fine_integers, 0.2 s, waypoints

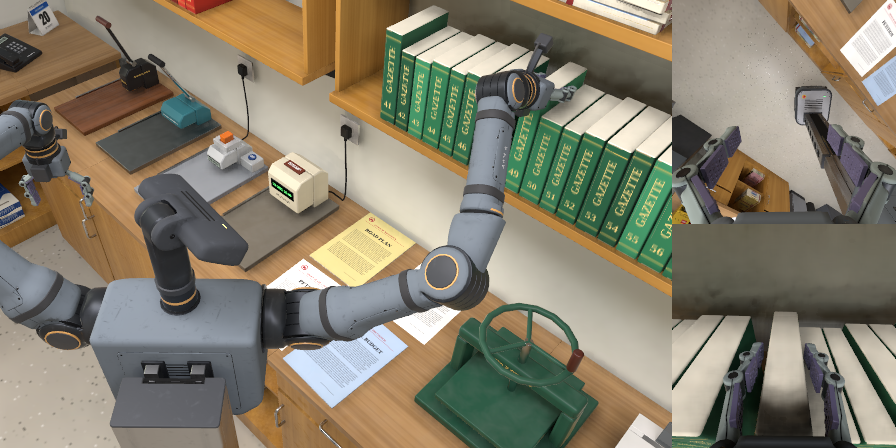R 430 -692 869, 67 -66 -35, -70 -71 0, 55. L 402 336 573, 0 0 -100, 0 -100 0, 106. Camera -635 -260 1526, 72 -1 -70, 0 -100 1
43039,-69248,86912,21055,-8611,14698,5474,40219,33630,57259,-31407,4,-19,10600

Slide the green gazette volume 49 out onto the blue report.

43518,-69679,86779,21024,-8600,14722,5472,40221,33667,57247,-31416,8,-33,10599
